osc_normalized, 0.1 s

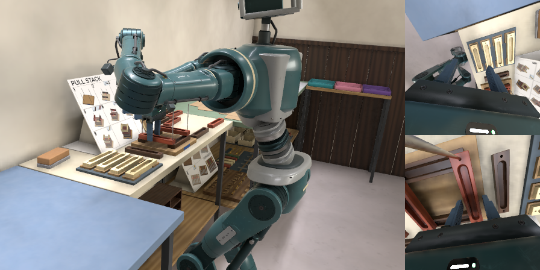R 425 51 52, 0 0 -100, -14 99 0, 45. L 290 330 225, 0 0 -100, 93 -37 0, 66. Base. Camera -401 1114 493, 47 -83 -30, -86 -51 6

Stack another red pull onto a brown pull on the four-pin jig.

[0.000, 0.000, 0.000, 0.000, 0.000, 0.000, 0.19, 0.000, 0.000, 0.000, 0.000, 0.000, 0.000, -0.20, 0.000, 0.000, 0.000]
